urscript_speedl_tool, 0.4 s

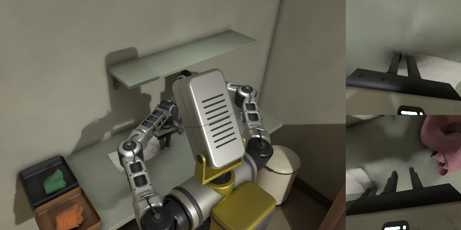R 43 850 1129, -4 100 -3, 79 5 61, 32. L -38 903 960, -5 100 -4, -79 -6 -60, 22. Base. Camera 917, 0 60 80, 100 0 0

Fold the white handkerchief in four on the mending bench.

speedl(in_tool([0.000, 0.000, 0.000, 0.00, 0.00, 0.00]), a=5) # right
rq_move(180) # right
speedl(in_tool([0.010, -0.039, -0.017, 0.00, 0.00, -0.01]), a=5) # left
rq_move(214) # left
set_base([0.000, 0.000, 0.000])
